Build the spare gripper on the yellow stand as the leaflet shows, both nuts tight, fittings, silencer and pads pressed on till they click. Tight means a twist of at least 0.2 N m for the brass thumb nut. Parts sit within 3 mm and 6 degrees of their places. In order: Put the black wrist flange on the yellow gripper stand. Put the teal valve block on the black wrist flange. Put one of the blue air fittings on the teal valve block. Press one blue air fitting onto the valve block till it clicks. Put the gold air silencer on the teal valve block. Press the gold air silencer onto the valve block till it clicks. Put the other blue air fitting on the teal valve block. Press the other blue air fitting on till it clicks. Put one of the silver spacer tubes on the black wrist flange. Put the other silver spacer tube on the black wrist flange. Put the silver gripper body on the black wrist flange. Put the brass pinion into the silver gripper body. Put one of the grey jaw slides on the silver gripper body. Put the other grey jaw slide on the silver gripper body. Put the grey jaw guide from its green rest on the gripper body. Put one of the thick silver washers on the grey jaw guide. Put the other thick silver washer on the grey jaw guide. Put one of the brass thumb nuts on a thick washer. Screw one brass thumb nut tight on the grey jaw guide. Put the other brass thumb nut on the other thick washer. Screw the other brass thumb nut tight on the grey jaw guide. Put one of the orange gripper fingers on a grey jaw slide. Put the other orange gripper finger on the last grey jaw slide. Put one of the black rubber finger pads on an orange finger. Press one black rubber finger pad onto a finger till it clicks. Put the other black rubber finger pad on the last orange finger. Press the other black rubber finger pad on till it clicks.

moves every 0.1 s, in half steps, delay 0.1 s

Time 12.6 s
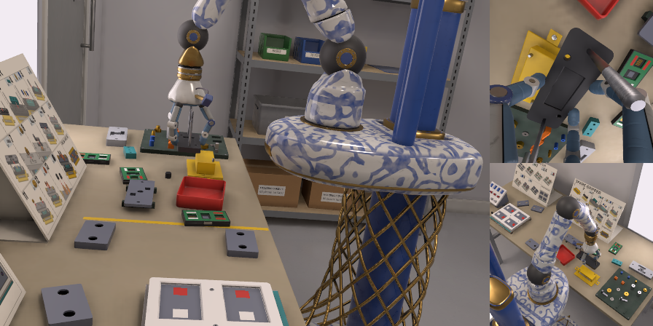C517 R471588579501600499401500488059t500454647i527520645m473520645e514456585

Ri499487498m501488498
hold
hold
R512502508
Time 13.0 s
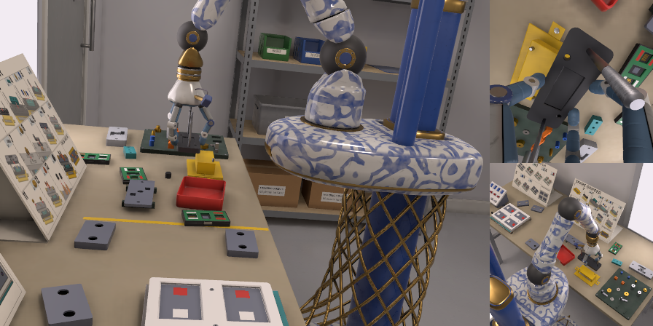C517 R471588580500600500401500488060t500453647i527520645m473520645e514456586

R526506517i500488498m500487498
R540508526
R546510531500500497500
R537510526
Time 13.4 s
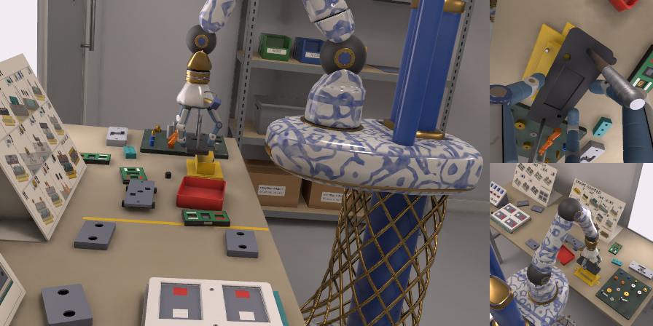C517 R480590586501600500401501488060t500453647i527519645m473519645e516455588

R523510517
R512512508
R505514503
R501512501
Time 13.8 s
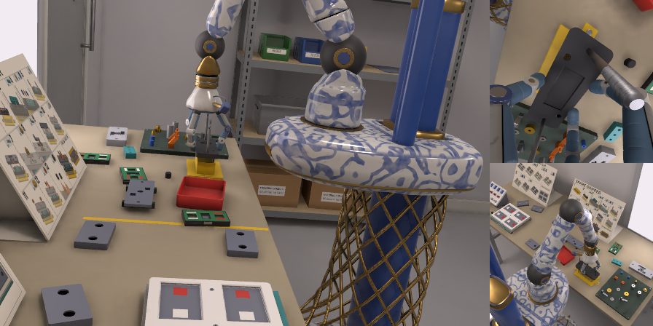C517 R482593588501600500401501488060t500453647i527519645m473519645e514456590

R500508500
R500506500
R500504500
hold
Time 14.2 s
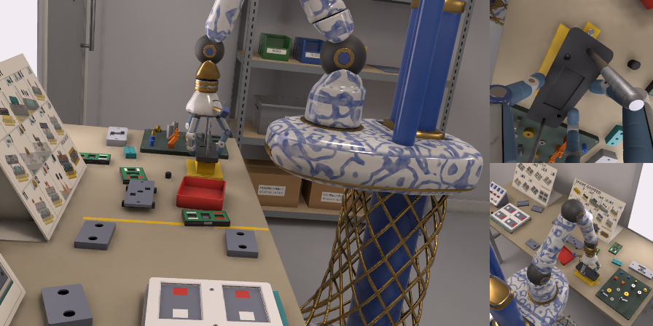C517 R482595588501600500401501488060t500453647i527519645m473519645e513457589

hold
hold
R500500500
R500504500499500501500
R500504500
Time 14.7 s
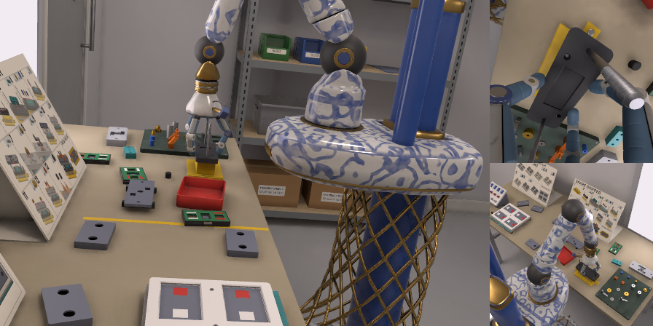C517 R482596588501600499401501488060t500453647i527519645m473519645e512457590

R501502501
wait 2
R500500500t500515498i497495499m502495499
Rt500505500i500497500m500497500
Rt500499500i501500500m499500500
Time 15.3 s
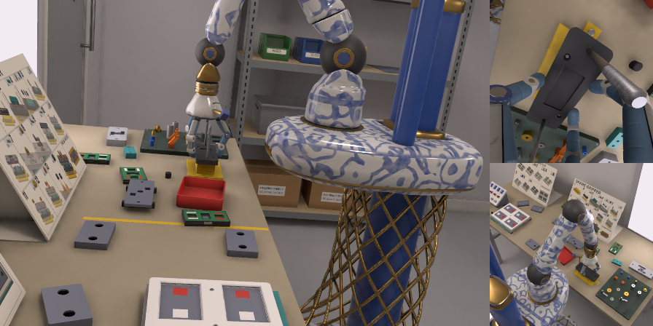C517 R482596588501600499401501488062t500451647i527520645m473520645e512458590

Rt500498500i502500500m498500500
Rt500498500i502500500m497500500
Rt500498500i503501500m497501500
Rt500495500i508503501m492503501
Rt500490500i519508501m481508501
Rt500493500i516506501m483506501
Rt500498499m489504500
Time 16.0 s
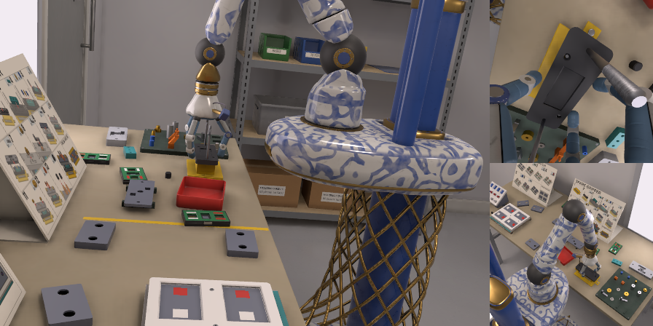C517 R482596588501600499401501488090t500442647i542526647m457526647e512458590

Rt500503499i504501500m496501500
Rt500504500
R500498500
R500484500
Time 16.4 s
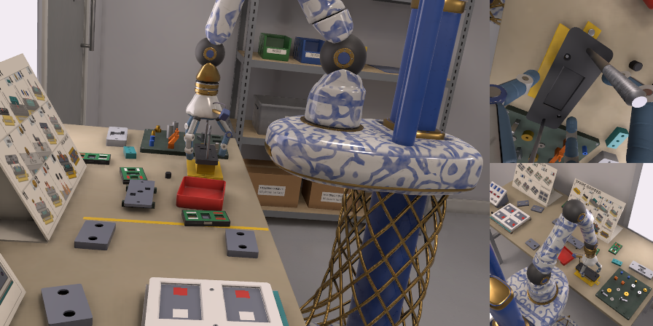C517 R482596588501600499401501488092t500446647i546527647m454527647e512458590

R496470501t500503500i498498500m502498500
R471464510500496500500t500508500i493495500m507495500
R442466519500492500500t500511500i490494500m510494500
R422480524500488500500t500511500i490494500m510494500
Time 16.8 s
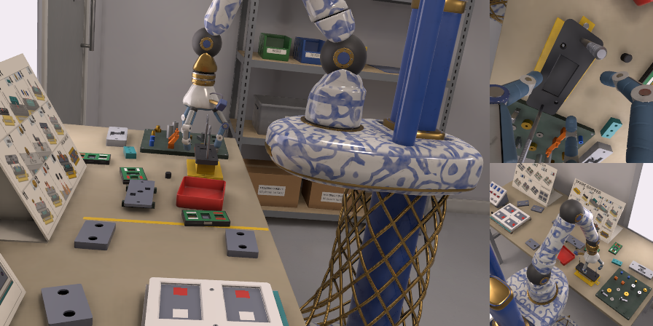C517 R476589590501600499401500485079t500452647i541524647m459524647e515455592

R412494528500486500500t500512500i490494500m510494500
R408502529500488500500t500505499i494496499m506497499
R409506527501488501500t500515496i481489494m519489494
R412512528500488503500t500503500i498499500m502499500
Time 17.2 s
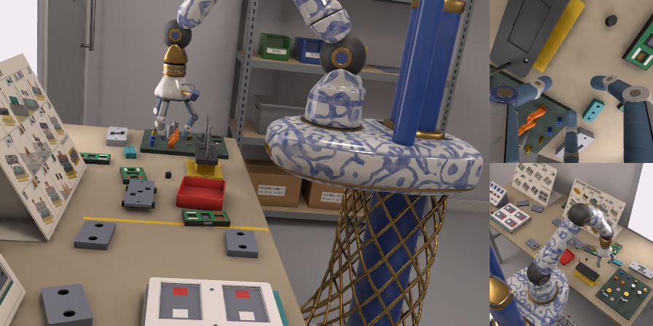C517 R456589596501600499403501475054t500464646i530517646m470517645e506463596

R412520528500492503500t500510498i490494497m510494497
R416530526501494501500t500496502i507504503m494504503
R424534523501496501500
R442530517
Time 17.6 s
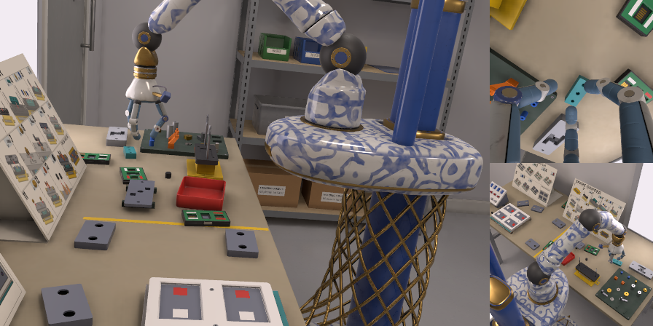C517 R437595601502600499405501469049t500467646i528516646m472516646e495476600

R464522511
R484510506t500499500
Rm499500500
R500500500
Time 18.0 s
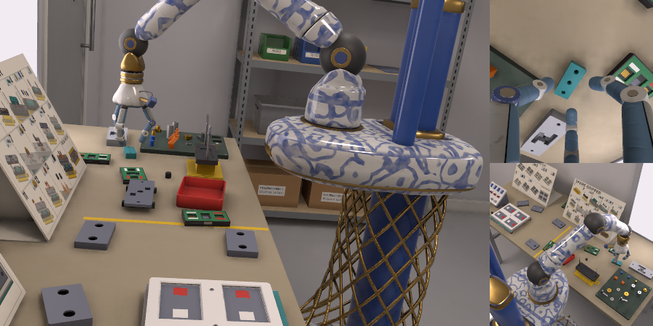C517 R432598603501600499405500470055t500465647i531518647m470518647e492481601

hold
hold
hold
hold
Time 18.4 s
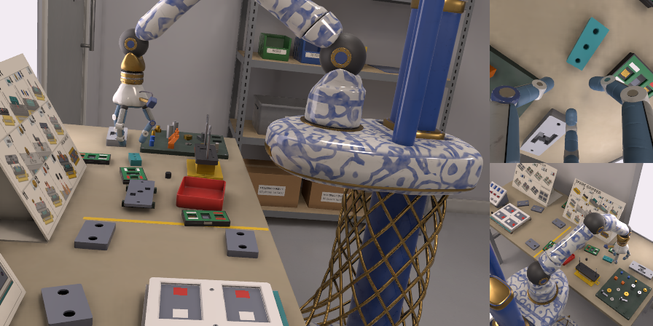C517 R432598603501600499405500470055t500465647i531518647m469518647e492480601

hold
R501488499
R505476490
R515474465
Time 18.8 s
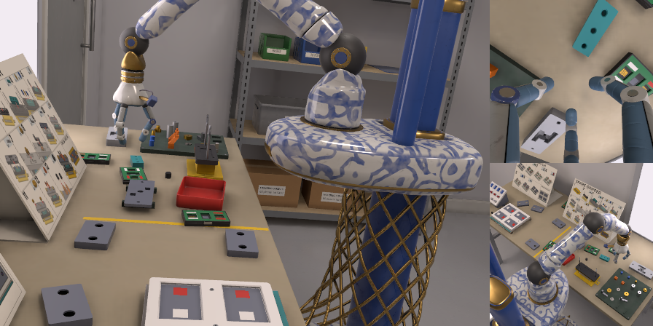C517 R433596602500600499405500470055t500465647i531518647m469518647e493479600

R523482442
R528502432
R528520435
R520522450
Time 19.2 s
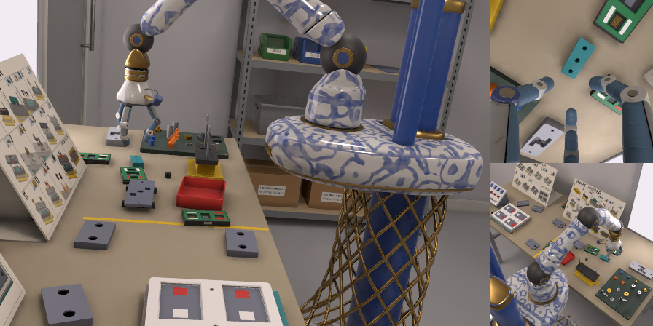C517 R439596587500600500405500470055t500465647i531518647m469518647e495474593

R515518468
R508510485
hold
hold
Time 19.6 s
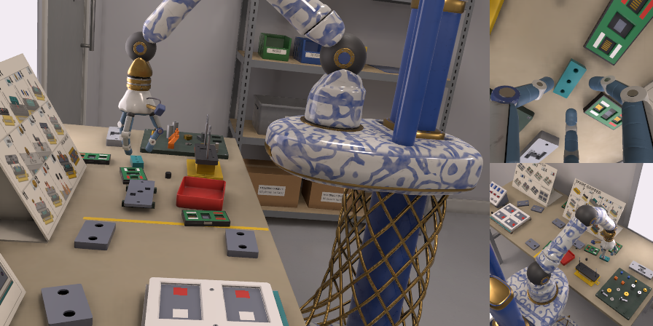C517 R440598584501600499405500470055t500465647i531518647m469518647e494475590

hold
R501512499500502500500
R503526495
R502532496
R501530499t500503500i497498500m503499500
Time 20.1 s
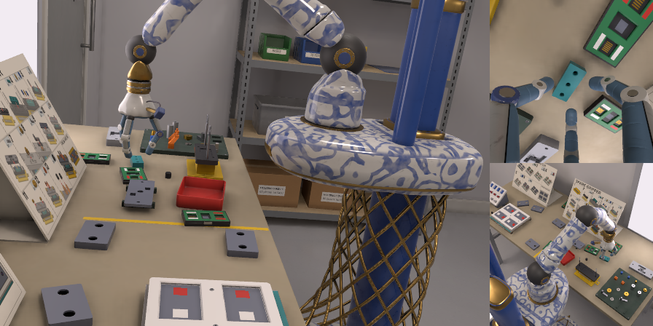C517 R440603584501600499404501470055t500465647i531518647m469518647e492478590

R500520500t500509500i492496500m507496500
R500512500t500512500i489494500m511494500
Rt500503500i498499500m502499500
Rt500504499i494496498m506496498
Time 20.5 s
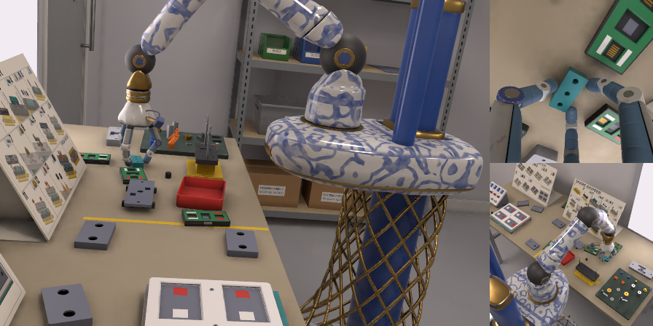C517 R441606584501600499404501471039t500473647i524514647m476514647e491480590

R500500500t500506497i493495496m507495496
hold
R500496500t500508498i494495498m506495498
R500480500t500508498m503496499
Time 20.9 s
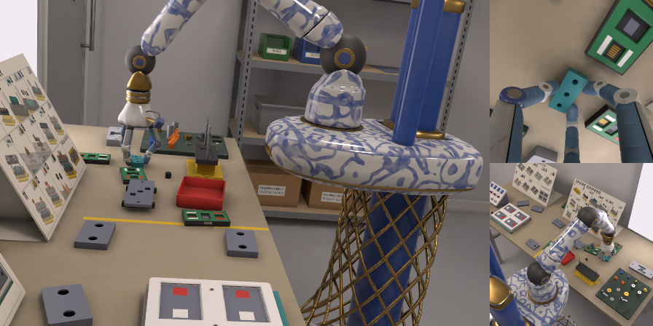C517 R441606584501600499404500471033t500473646i519513645m481513645e491479590

R504460502i497495499
R520434501500502500500t500507497i498495499m502495499
R540420502500506500500
R565434507500512497500
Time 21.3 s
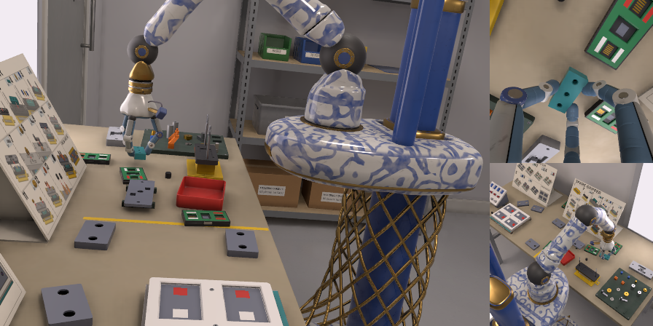C517 R443595584500600500404500472033t500473647i519513646m481513645e499469590

R589458509500516497500
R601482511500516497500
R606498510502514496500
R604508512502512496500i499494499m501495499
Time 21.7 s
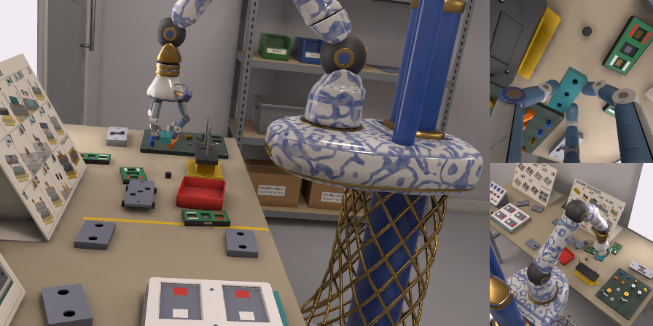C517 R463588586501600500402501483033t500473646i519513646m481513645e512458589

R599512511500510497500
R577510509
R551508506500502497500
R525506501
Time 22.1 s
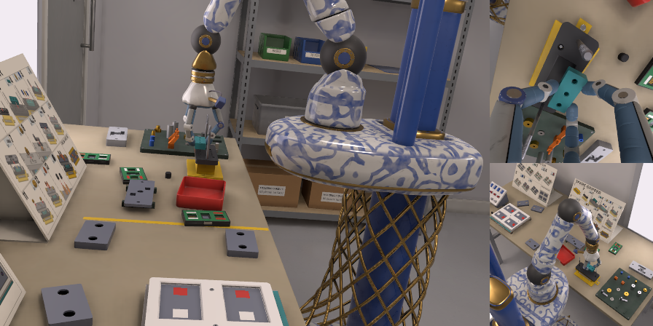C517 R482590588501600500401501488033t500472646i520512646m480512645e518454589

hold
Rm500494499
hold
R500500500
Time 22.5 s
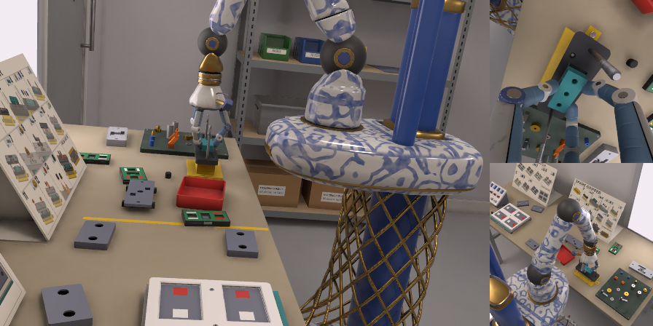C517 R484590588502600500401502489033t500472646i520512646m480512645e518454589

R499506501
R499512501497502500500
R499512501
R499510501
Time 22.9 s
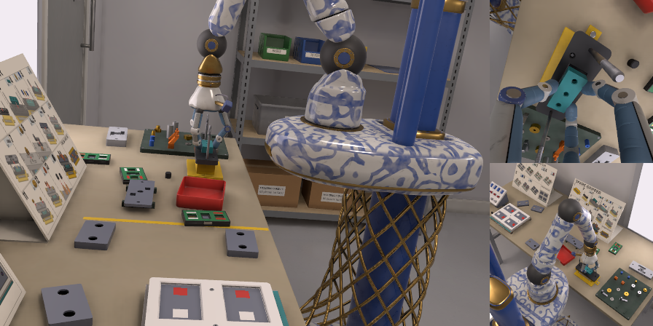C517 R484592588503600499401502489033t500472646i519512646m480512645e515455590

R500508500
R500506500
hold
Rt500508498i495497498m505497499
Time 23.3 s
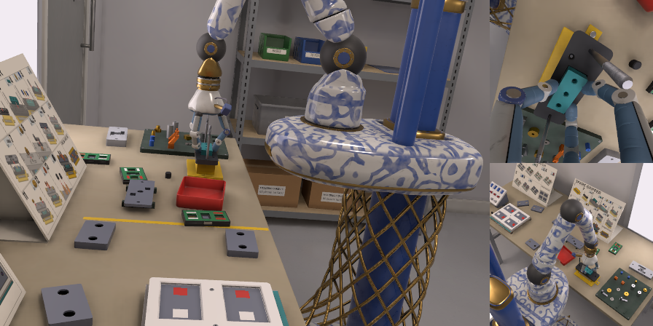C517 R484593588502600499401502489033t500472646i520512646m480512645e514456590

hold
hold
R499500499i497496498m503495498
R499498499
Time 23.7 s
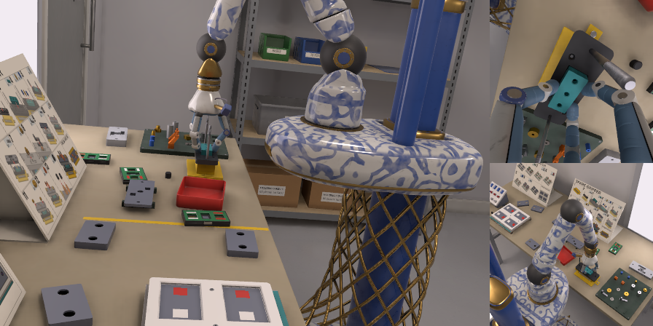C517 R484594588503600499401502490031t500473647i518513645m482513645e514456590

R499500499
Rt500506498i499497499m501496499
Rt500502500i500499500m500499500
Rt500499500i501500500m499500500
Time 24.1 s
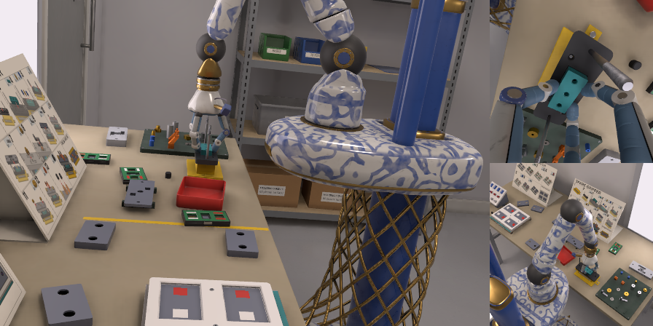C517 R484594588503600499401503489032t500472647i518513645m482513645e514456590

Rt500499500i501501500m499501500
Rt500498500i502501500m498501500
Rt500498500i503501500m498501500
Rt500494500i507503501m493503501
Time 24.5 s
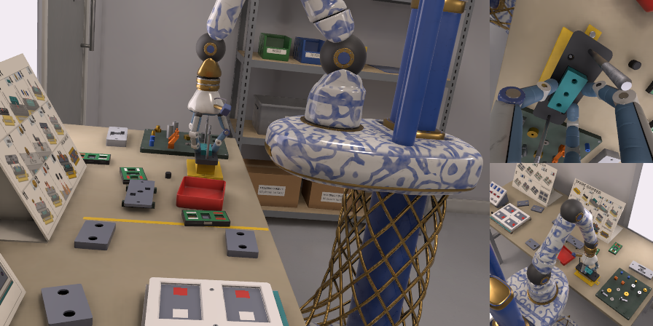C517 R483594588503600499401502489037t500470647i520514645m480514646e514456590

Rt500492500i509504501m491503501
Rt500492499i508503501m492503501
Rt500498500i506502501m492503501
Rt500502500m493502501
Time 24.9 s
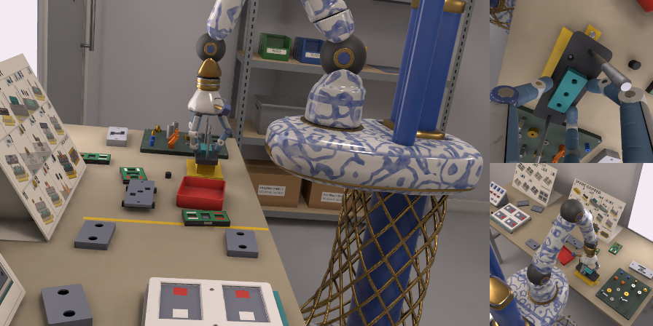C517 R484594588502600499401502489052t500462646i528517646m473516646e514456590

Rm493502501
Ri502500500
hold
hold
R500484500
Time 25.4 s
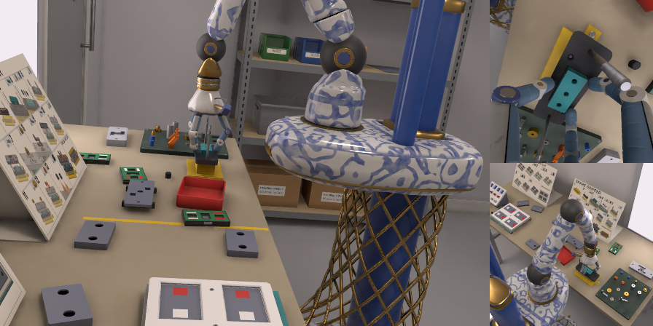C517 R483593588502600499401502489054t500465647i530517646m469517646e514456590

R499462501t500503500i498499500m500500501
R495434507t500509500i493496500m508496500
R488414513t500512500i490494500m511494500
R469418528t500513500i490494500m511494500
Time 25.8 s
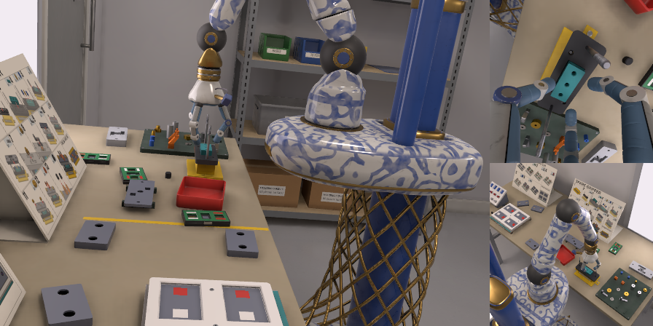C517 R482583589502600499401502490046t500471647i527515646m471516647e526449590

R449436545500502500500t500506500i491495500m511494500
R433464560t500505500i496498500m506497500
R427492568501500501500t500501500i499500500m502499499
R425516567t500507498i494497498m506497497
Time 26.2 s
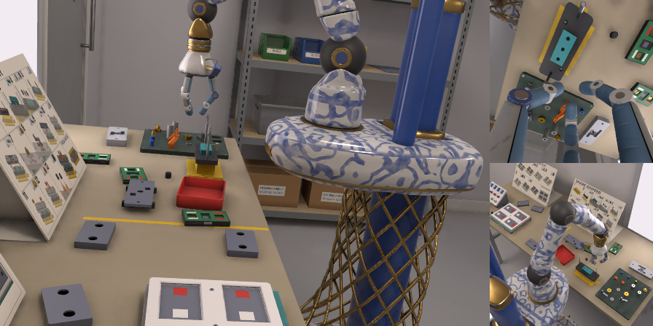C517 R471571599502600499401502490025t500480647i518510647m482510647e524450594

R428534564t500501500i498499500m502499500
R433552560500502503500
R439564555e437558543
R446572551e440562540
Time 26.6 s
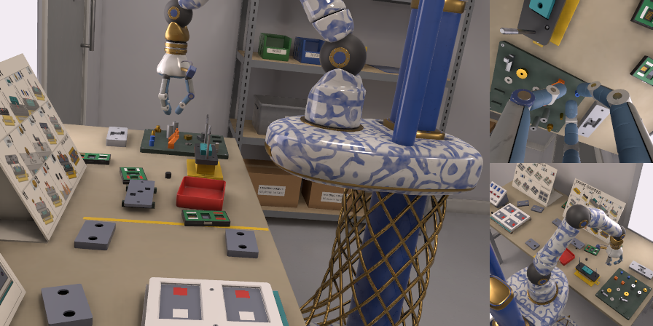C517 R453582614501600498400501491020t500482647i516509646m484509647e509462603

R452574545e444564534
R464558532e459550523
R476538521e475534514
R488520511e488516508
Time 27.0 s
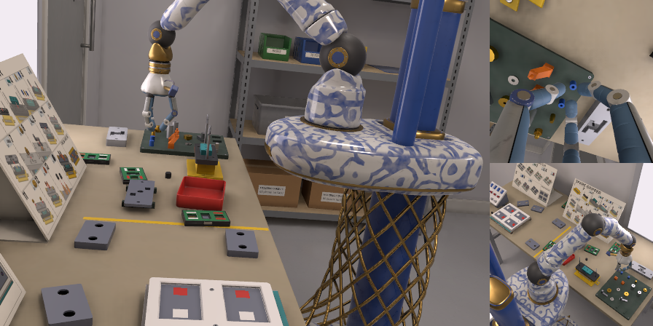C517 R446594621501600498400501491021t500482647i516509647m484509647e500473608

hold
hold
hold
R500512500
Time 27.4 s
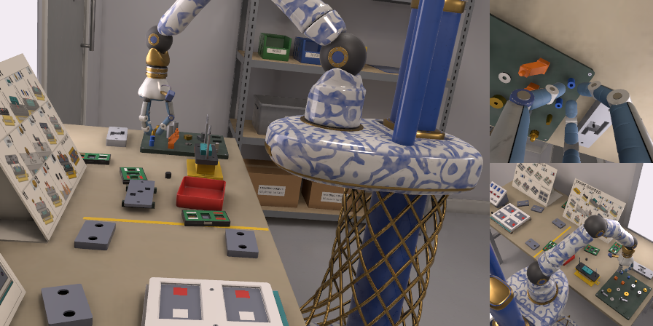C517 R445595622500600499400500491021t500482647i516509647m484509647e499474609

R501526499
R501532499
R500530500t500503500i498499500m503498500
R500520500t500505500i496498500m505497500
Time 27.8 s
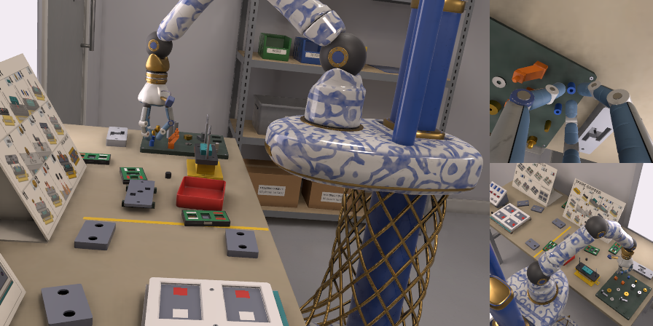C517 R445601622500600499400500491021t500482647i516509647m484509647e497478610

R500512500t500505500
R500506500t500505500i496497500m505497500
Rt500505500i496497500m505497500
Rt500501500i496497500m503498500
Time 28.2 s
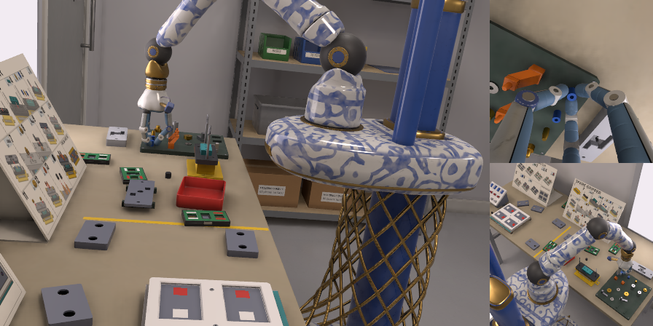C517 R445603622500600499400500491011t500487647i512507647m489506647e496479610

Rt500503498i496498498m505497497
R500498500t500506496i492496495m509495494
R500484500t500508496i491496494m510495494
R500464500i492496495m509495495
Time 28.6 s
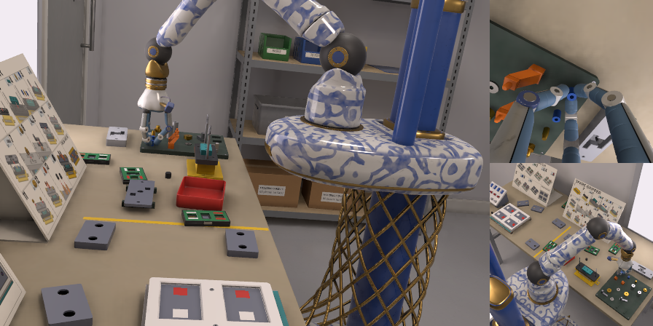C517 R445601622500600499400500491008t500488646i511506646m490505647e497478610

R503436500
R503414500t500506497
R507404496
R516404488
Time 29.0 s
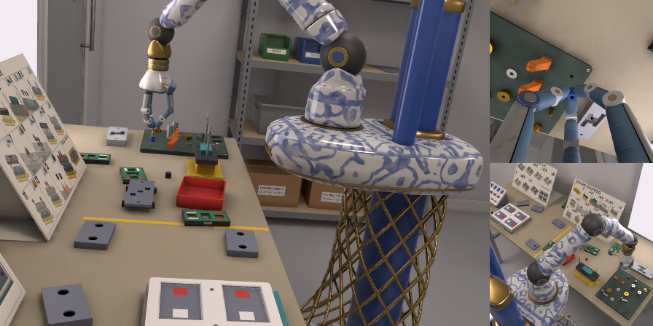C517 R445585622500600499400500491008t500488646i511506646m490505647e505467607

R536418474
R555438462
R569462452
R578482444500502497500
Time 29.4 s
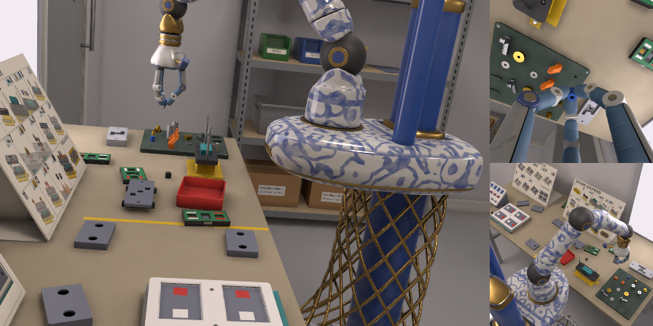C517 R457571614499600499400499491008t500488646i511506646m490505647e518455601

R581494441
R581502441499502499500
R581510444499502499500
R578522446
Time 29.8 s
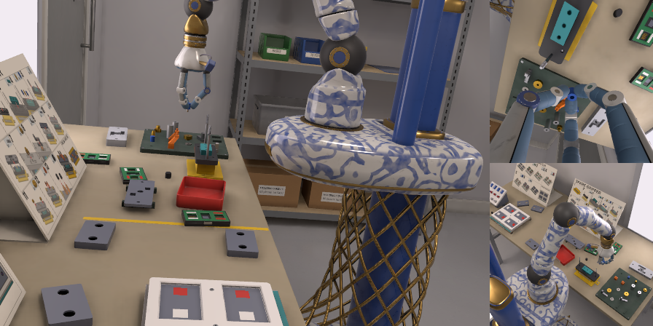C517 R477571600500600500400500492008t500488646i511506646m490505647e529448594

R561546457
R543566470499502499500
R522560483
R509542492499500499500
